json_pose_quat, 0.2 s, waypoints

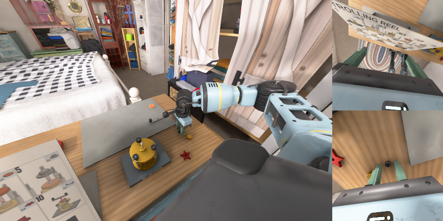R 461 -370 21, 1 0 -100, 98 -21 1, 35. L 436 283 338, 0 0 -100, 0 -100 0, 110. Base. Head -38 39. Camera 183 -53 498, 61 -48 -63, -62 -79 0
{"right": {"position": [0.461, -0.370, 0.021], "rotation": [0.005, 0.778, 0.629, 0.004], "gripper": 0.035}, "left": {"position": [0.436, 0.283, 0.338], "rotation": [0.001, 1.000, 0.001, 0.000], "gripper": 0.110}, "base": [0.000, 0.000, 0.000], "head": [-0.663, 0.681]}

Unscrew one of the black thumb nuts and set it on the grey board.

{"right": {"position": [0.462, -0.365, 0.052], "rotation": [0.005, 0.839, 0.544, 0.004]}, "left": {"position": [0.437, 0.283, 0.338], "rotation": [0.000, 1.000, 0.001, 0.000]}, "base": [-0.001, 0.000, 0.000], "head": [-0.653, 0.681]}
